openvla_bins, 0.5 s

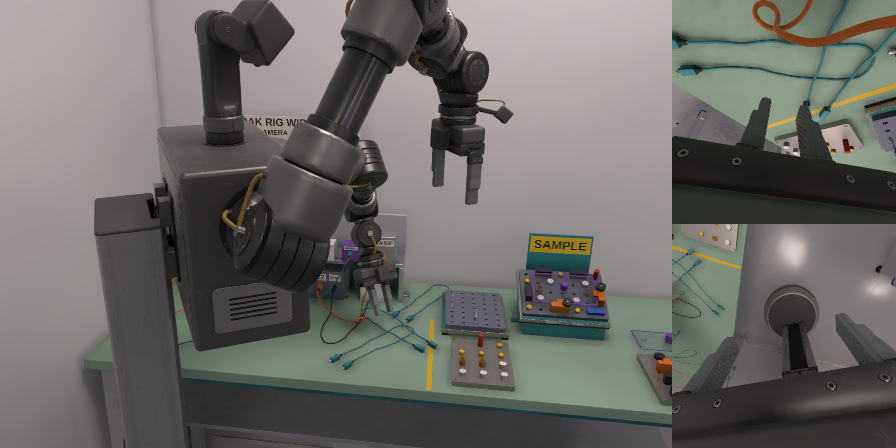R 215 -65 1149, 1 94 33, 34 31 -89, 110. L 128 231 1704, 23 97 -2, 85 -19 50, 30. Base. Camera 883, 0 -94 -33

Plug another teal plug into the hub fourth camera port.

133 128 130 128 128 129 255 131 129 130 128 128 129 69 194 126 117
